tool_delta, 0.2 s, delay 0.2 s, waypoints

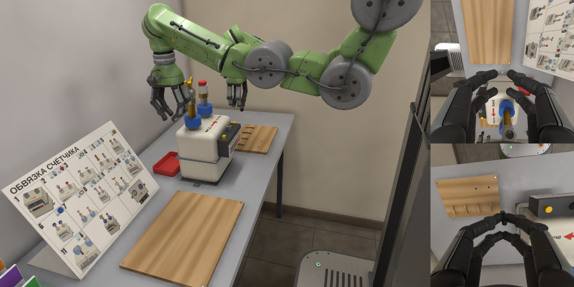R 59 444 1174, 0 100 1, -41 1 -91, 2, tips 19 -7 146, 18 11 146, -18 5 145, -18 -4 145. L -151 340 849, 0 100 -1, -93 0 37, 15, tips 19 15 147, 18 -15 146, -18 -15 146, -18 15 147. Base. Camera 1370, -3 46 89, 100 7 0

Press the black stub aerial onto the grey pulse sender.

R500601471499501502498t500519490i500472485m500475484r500526483 L500500500500499499501t500500500i500500500m500500500r500500500 B500500500
